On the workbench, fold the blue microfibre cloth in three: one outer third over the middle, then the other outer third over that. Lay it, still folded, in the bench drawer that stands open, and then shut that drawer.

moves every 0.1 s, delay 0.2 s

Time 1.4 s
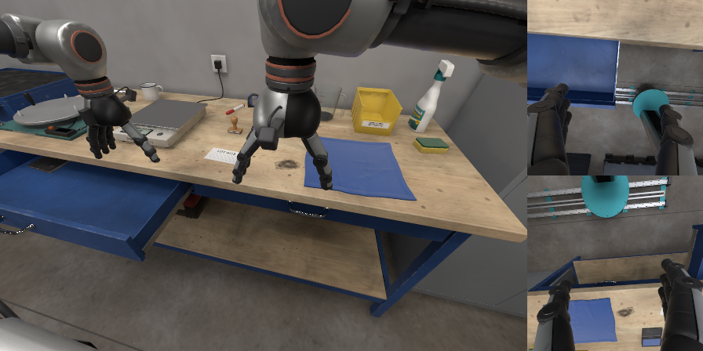C540 R509557320500600500403500524126t500425645i523574647m500574647r477574647e591513298 L414574361500600500597500475126t500576645i523426647m500426647r477426647e374500290

hold
B500495500
B500482500
B500467500
B500454499
B500449499
B501451500
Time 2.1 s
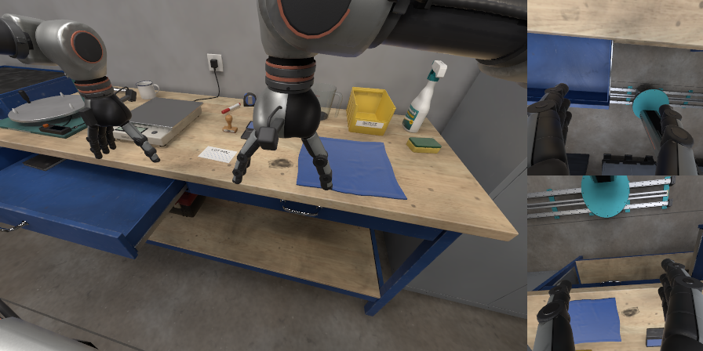C540 R509557319501600500403501524126t500425645i523574647m500574647r477574647e589512299 L415575361501600500597499475126t500576645i523426647m500426647r477426647e373500290

B501460500
B499474500
hold
hold
hold
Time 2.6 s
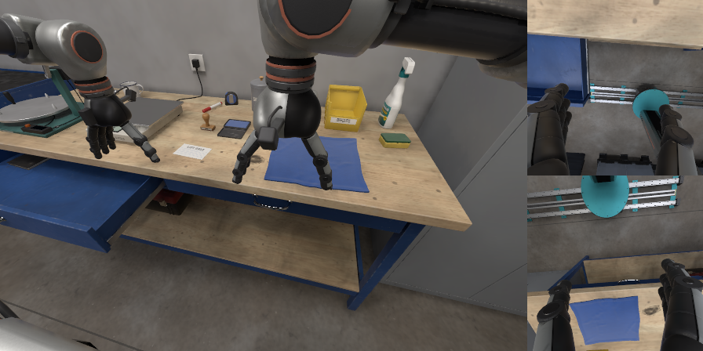C540 R508557320499600500403499524126t500425645i523574647m500574647r477574647e589513299 L414574361499600500597501475126t500576645i523426647m500426647r477426647e373500290

hold
hold
hold
hold
hold
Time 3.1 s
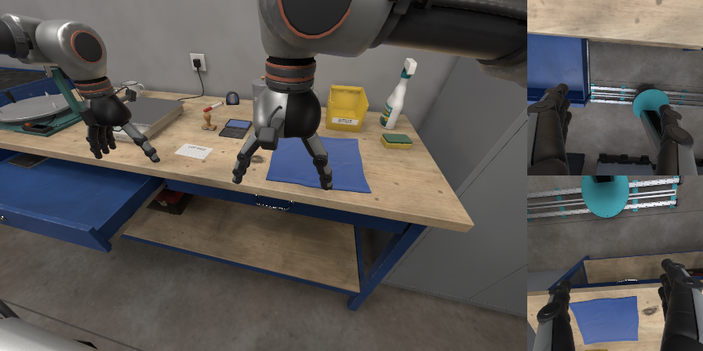C540 R508557320500600500403500524126t500425645i523574647m500574647r477574647e590512298 L414574361500600500597500475126t500576645i523426647m500426647r477426647e374500290

hold
hold
hold
Li500495498r500495498
Li500485492r500485492
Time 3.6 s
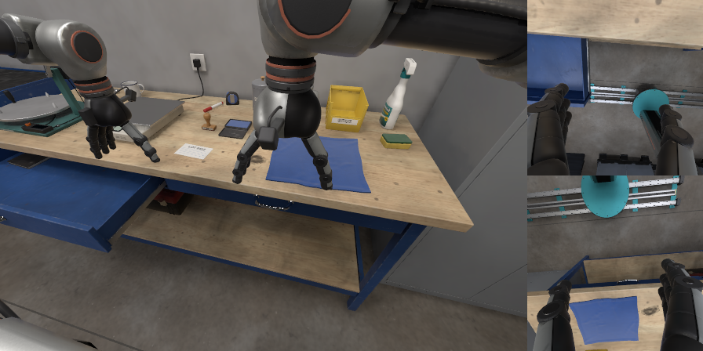C540 R509557320500600500403500524126t500425645i523574647m500574647r477574647e590512298 L414574361500600500597500475126t500576645i523426647m500426647r477426647e374500290

Li500483491r500483491
Li500478486r500478486
Li500484489r500484489
Li500489492r500489492
Li500495496r500495496
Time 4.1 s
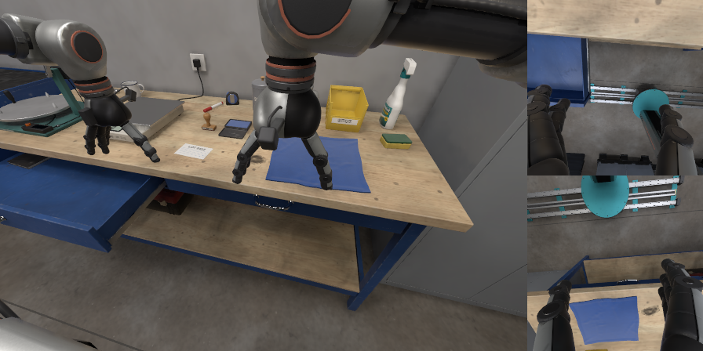C540 R509557320500600500403500524126t500425645i523574647m500574647r477574647e591513298 L414574361500600500597500475126t500576645i523402633m500426647r477402633e374500290

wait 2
Ri500506498r500506498
Ri500516492r500516492
Ri500516491r500516491
Ri500522485r500522485
Ri500516489r500516489
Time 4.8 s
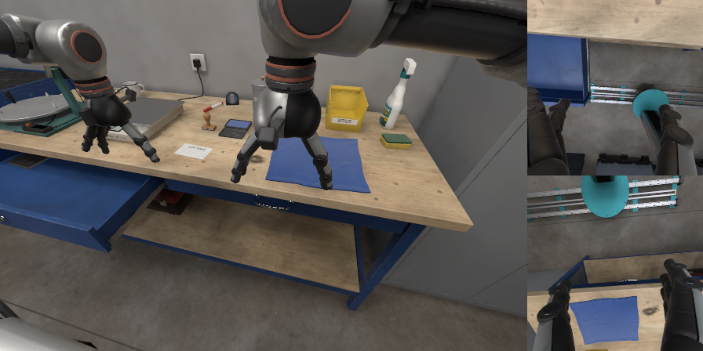C540 R509557320500600500403500524126t500425645i523580645m500574647r477580645e591513298 L414574361500600500597500475126t500576645i523397629m500426647r477397629e374500290

Ri500512491r500512491
hold
hold
Ri500502498r500502498
L499500500
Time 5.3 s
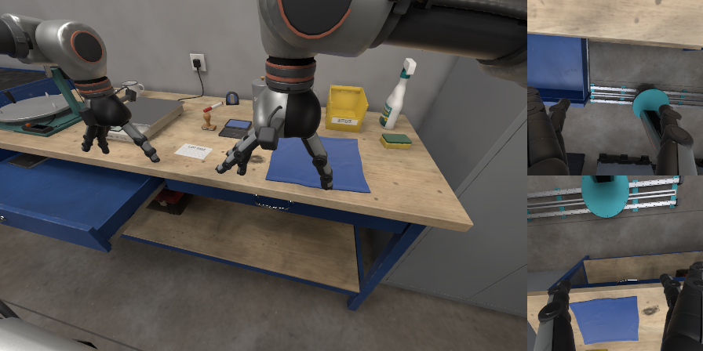C540 R509557320500600500403500524126t500424645i523601631m500574647r477601631e591513298 L414574361500600500597500475126t500576645i523397629m500426647r477397629e374500290

Ri500504496r500504496 L496499500501499499500
L493499499501497498500
L490499498501496498500
Ri500502498r500502498 L487499498502495497500
L486499498503494495500
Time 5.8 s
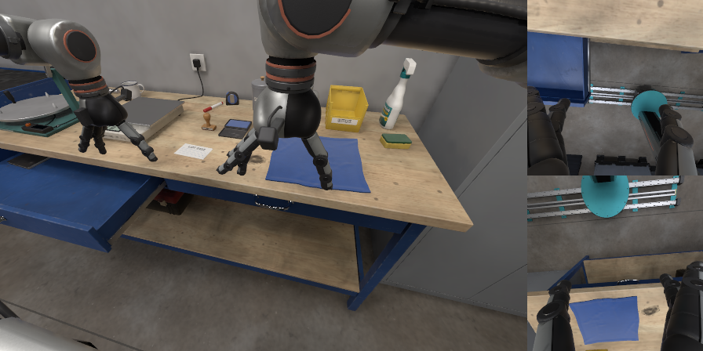C540 R509557320500600500403500524126t500424645i523600631m500574647r477600631e591513298 L411574361502600502598498479126t500576645i523397629m500426647r477397629e372501287

L484499497503493494500e485511484
L483501496502492494500
L483503496502492493500
L485505497503492492500
L487507497503492490500
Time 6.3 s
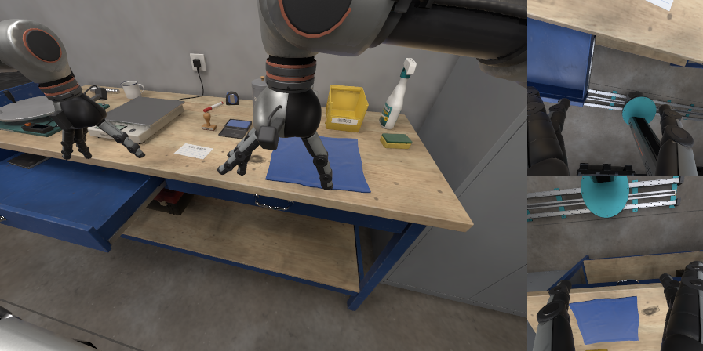C540 R509557320500600500403500524126t500424645i523600632m500574647r477600632e590512298 L404573360512599507599489491126t500576645i523397629m500426647r477397629e365506281

L490510498502492489500
L495512499502493489500e482534489
L501513501502494488500e483539493
L507515503501495488500e486541497
L514515505501497487500e490542503
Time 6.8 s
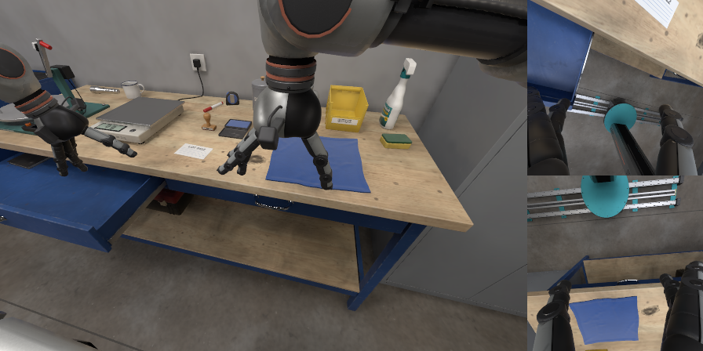C540 R509557320500600500403500524126t500424645i523600632m500574647r477600632e591513298 L399578359530594515595469504126t500576645i523397629m500426647r477397629e354522272

L522514508501498487500e493543507
L530512510501500488500e497542514
L538509511501502488500e501538520
L544505512501504489500
Re499500500 L548501512501505491500e510530530
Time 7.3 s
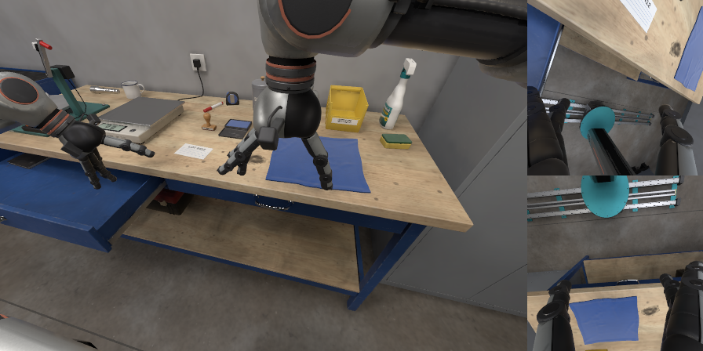C540 R509557320500600500403500524126t500424645i523600632m500574647r477600632e591513298 L411585363552584518584446506126t500576645i523397629m500426647r477397629e349546275

L550498510501506493500e512521532
L550495506501508496500e516514535
L545496503500509500500e516508532
L538497500500508503500e517500531
L531497498501508506500e516495527
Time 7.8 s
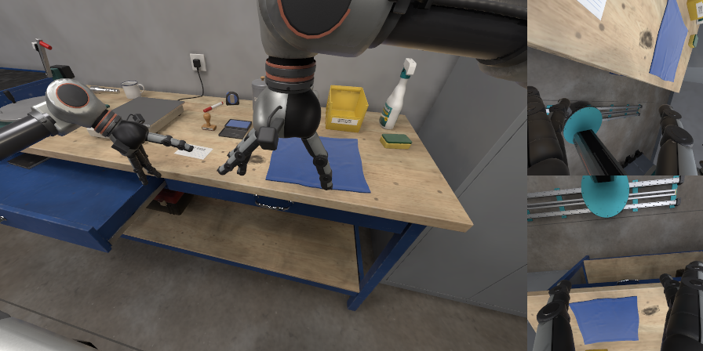C540 R509557320500600500403500524126t500424645i523599632m500574647r477599632e590512298 L440585368563577510577437495126t500576645i523397629m500426647r477397629e357561296

L525498497501508509500e516488526
L521498497501507511500e515484523
Re500500500 L516497498502506512500e515482520
L512496498502505513500e514480517
L508494499503504513500e514477515
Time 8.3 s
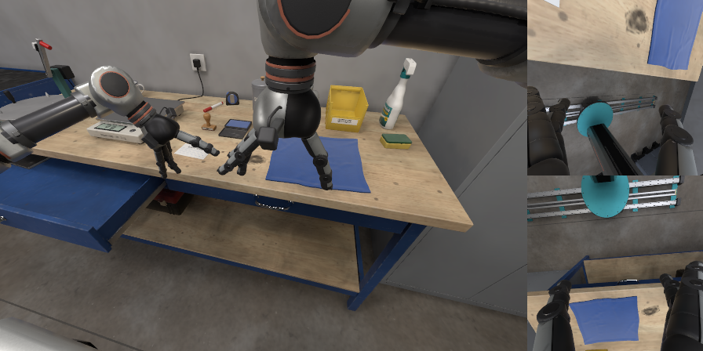C540 R509557320500600500403500524126t500424645i523599632m500574647r477599632e590512298 L454584366550587504586452482126t500576645i523397629m500426647r477397629e366554309

L505493500504503513500e513475512
L502492501504502513500e513474510
L500492502503502512500e512476508
L497491502503501512500e511477506
Ri500504496r500504496 L496491502504500511500e509477503
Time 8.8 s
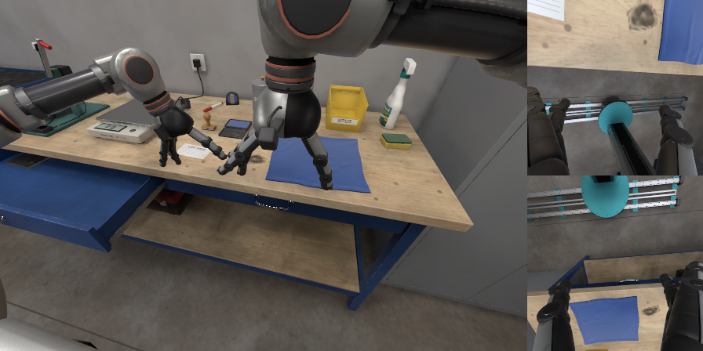C540 R509557320500600500403500524126t500424645i523599632m500574647r477599632e590512298 L455580367528596507594475475126t500576645i523397629m500426647r477397629e373541315

L495491502504500510500e507479501
L495491502504499509500e507482501
L495492502503499508500e506484500
L495494502502499506500e505486499
L496495502502499505500e503489499
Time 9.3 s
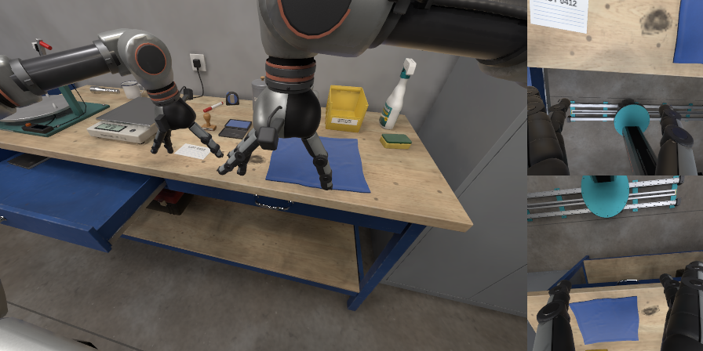C540 R508557320500600500403500524126t500424645i523600632m500574647r477600632e590512298 L453576368511598514597493475126t500576645i523397629m500426647r477397629e376532316

L496496501e502493499
L498497501501500502500
hold
L500500500
hold
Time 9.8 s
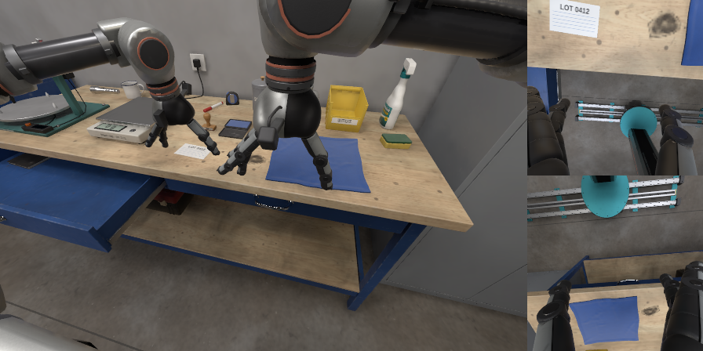C540 R509557320500600500403500524126t500424645i523600632m500574647r477600632e591512298 L451574369504598517597500476126t500576645i523397629m500426647r477397629e378527316

hold
R508504506502500500500t500502500i500503497m500498500r500503497 L508502502501500500500t500498500m500502500
R516509513504500499500t500508500m500492500 L517504504502500499500t500492500m500508500
R521511517504499499500t500512500m500488500 L522505505503500499500t500488500m500512500
R521512518505499499500t500511500m500489500 L522505505503499500500t500489500m500511500
R520512518505500499500t500509499m500489499 L521504504503499499500t500491500m500511500
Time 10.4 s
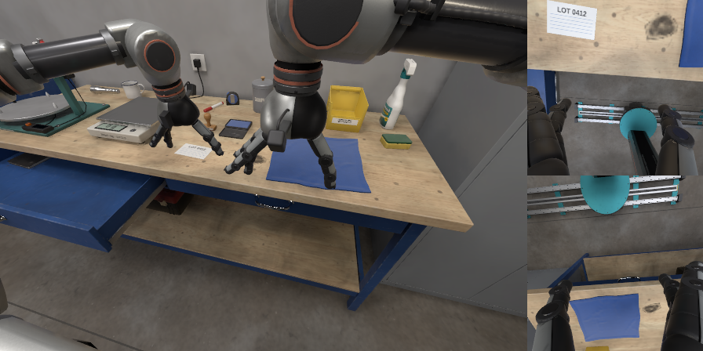C540 R513559323501600504403500524121t500429646i523599632m500568647r477599632e595515298 L455575370505598519597500476122t500571645i523397629m500431647r477397629e382526319

R520511518505500498500t500507499m500489499 L522504504503500499500t500493500m500511500
R521511518505500498500t500506500m500489500 L522505505503500499500t500494500m500511500
R521511518506500499500t500506500m500488500 L522505505503500499500t500494499m500511499
R521512518506499499500t500507500m500487500 L522504505503500499500t500493499m500511500
R521512517505499499500t500508500m500488500 L521504505503499499500t500492499m500512500e517494508
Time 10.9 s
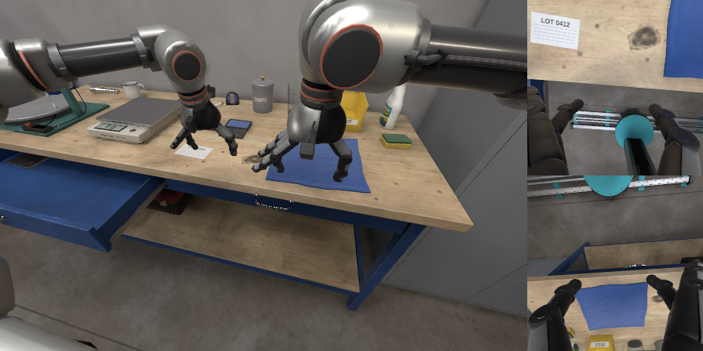C540 R524565333503599512403500524094t500441645i523599632m500552646r477599632e602519297 L467577372506597524597500477094t500559646i523397629m500447647r477397629e388525323

R520511517505500499500t500509500m500495500 L521505505504499499500t500492499m500511500
R520512518505500498500t500509500m500495500e513506495 L522505504504500499500t500491500m500505500
R521512518505500498500t500509500m500496500 L522505504503500499500t500491500m500504500
R521511517506499499500t500509500 L521504505503500499500t500491500
R521511517506499499500t500509500 L522504505503500499500t500491500
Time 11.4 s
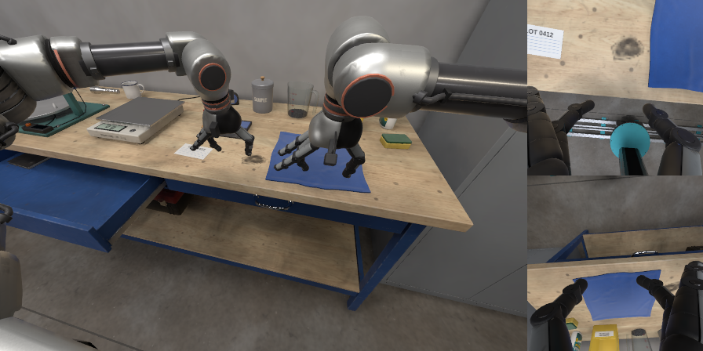C540 R536572344505597522403500523069t500452645i523599632m500538647r477599632e611525295 L480580375507595530597500477068t500548645i523397629m500462647r477397629e399522329

R521512518505500499500t500502499i500503497m500492499r500503497 L522504505503499499500t500498500m500508499
R521512518505500499500t500512498i500501499m500477495r500501499 L519505504503499499500t500488499i500503502m500522495r500503502
R520512518506500498500t500503500i500504497m500501500r500504497 L517505504504500499500t500497500i500500499m500499500r500500499
R520512517507499498500i500503498r500503498 L519505504505500499500
R520512517508499498500i500504496r500504496 L522507504505499499500i500498498r500498498
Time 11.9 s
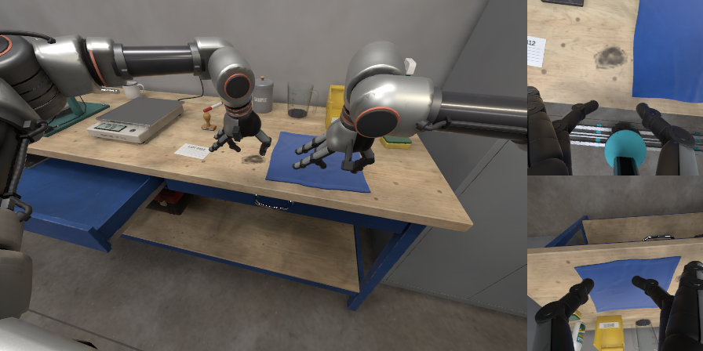C540 R547578353506595530402500522050t500460645i523598633m500528645r477598633e617530293 L490583378508593535598500479050t500540645i523398630m500472645r477398630e407522332

R521514517507500499500i500502498r500502498 L524509505503499499500
R520516516504500499500i500503497r500503497 L523511505502500499500
R518518516 L520514505i500495496r500495496e520502506
R516520515 L517516504
R515522513i500503497 L516519504i500497497r500497497
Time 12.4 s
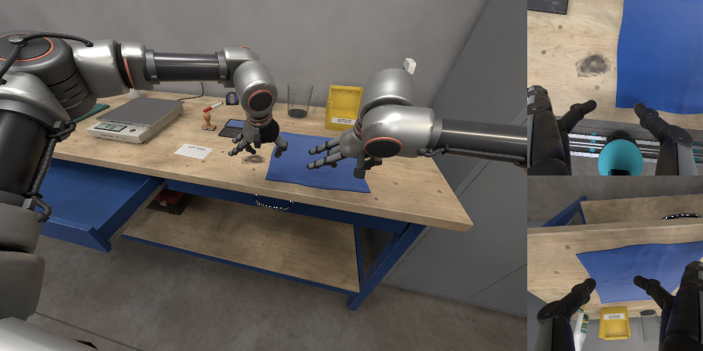C540 R558585363509591541402500521055t500462645i523600632m500535646r477600632e623537290 L502587381509591541598500479055t500537645i523402634m500465646r477402634e418523336

R513523511e505512498 L514522503i500497497r500497497
R511522510e503510499 L511522503i500497497r500497497
R509519508i500503498e503510499 L509519502i500497498r500497498
R505511504e502506499 L505511501
Ri500503497 Li500497497r500497497
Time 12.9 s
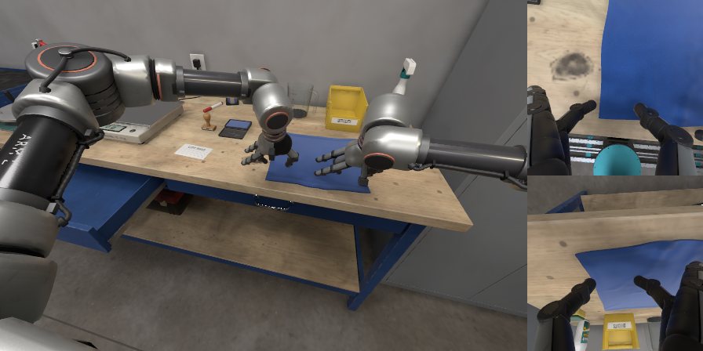C540 R566598370509591541402500521055t500462645i523600632m500535646r477600631e625544290 L511598383509591541598500479055t500537645i523401632m500465646r477401632e427527339

Li500498498r500498498
R499499500i500501499
L500500500
hold
R501501499 L500501499
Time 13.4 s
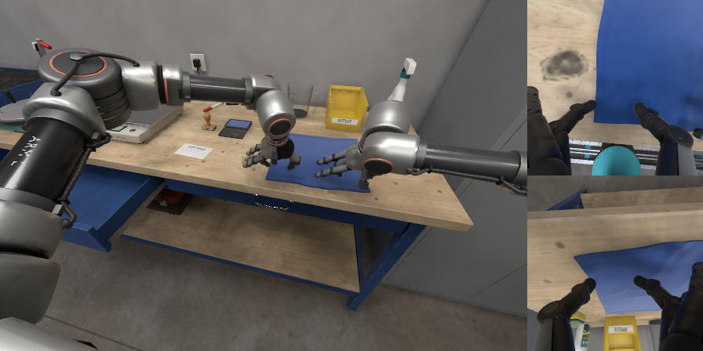C540 R567600371509591541402500521055t500462645i523603629m500535646r477600631e626545290 L512600383509591541598500479055t500537645i523398629m500465646r477398629e429529340

R502502497 L501502497
R502503496 L501502496
R503503497500499500500 L502503496500499500500
R503503497 L502503496
R503503496 L501503495
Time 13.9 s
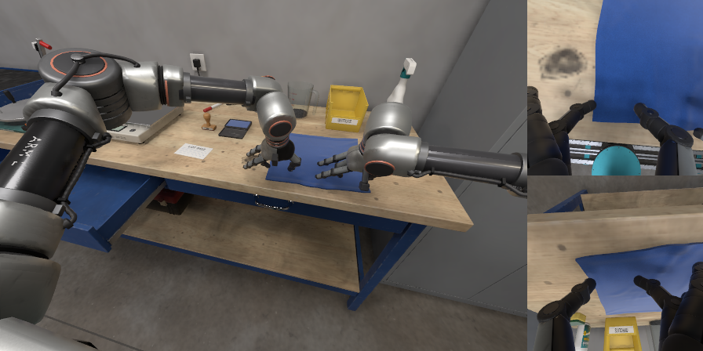C540 R568601370509591541402500521055t500462645i523603629m500535646r477600631e627546289 L513601382509591541598500479055t500537645i523398629m500465646r477398629e429529340

R503503496 L501503495
R503503496500499501500 L501503496
R503503496 L502503496500499500500
R503503496 L502503496
R502504497 L501503496
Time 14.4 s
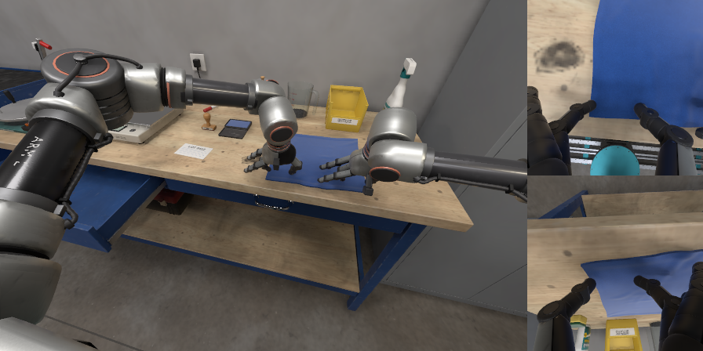C540 R570603368508591542402500519055t500462645i523603629m500535646r477600631e629547287 L513603380509591542598500480055t500537645i523398629m500465646r477398629e430529340

R501504498 L500504498
R500505499 L500505499
R500506500 L500506500
R500505501 L500506500
R500505500 L500505500
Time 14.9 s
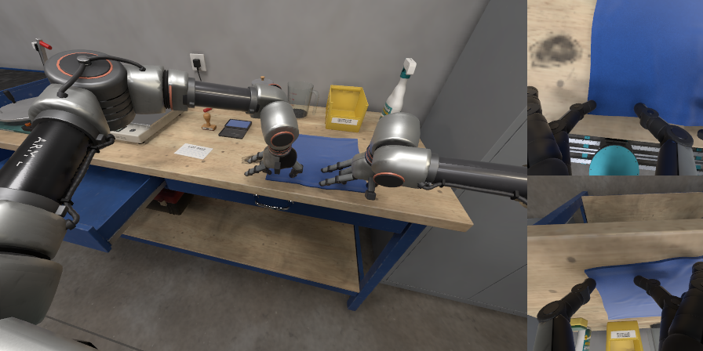C540 R570605367508591541402499519055t500462645i523603629m500535646r477600631e630549286 L514605378508591542598500481055t500537645i523398629m500465646r477398629e430530340

R500505500 L500505500
R500505500 L500505500
R500500500 L500500500
Rt500501500
hold
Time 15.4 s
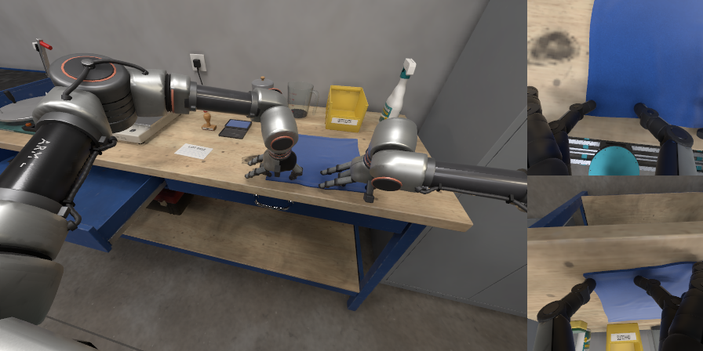C540 R571607367508591542402499519055t500462645i523603629m500535646r477600631e630550286 L514607379509590542598500481055t500537645i523398629m500464646r477398629e431531341

hold
Rm500501501
hold
Lm500500501
R500501501 L500501501
R500502501500500499500t500501499 L500502501
R500503500m500501500 L500503500499500501500
Rt500502500m500498500r500502498 Lt500499500m500502500
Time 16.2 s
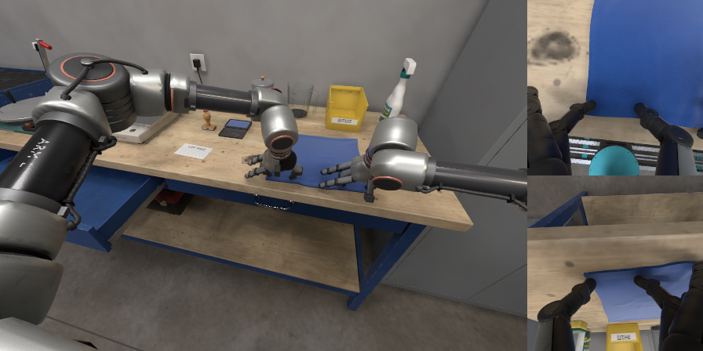C540 R570607367508591542402499519055t500463645i523603629m500535647r477600631e630550286 L514607379508591542598500481055t500537645i523398629m500465647r477398629e431531341

R499503501t500502500m500497499 L501503500500500500500m500503500
R498503501t500507499i500497503m500489498r500501499 L502503500t500493499i500503503m500511498r500503503
R498503501t500512498i500494505m500481496r500498502 L503503500t500488498i500506505m500518496r500506505
R498503501t500514498m500480496r500495504 L504503500t500486498m500521495
R498503501t500513498i500494505m500483496r500493505 L503503500t500486498i500506505m500517496r500506505
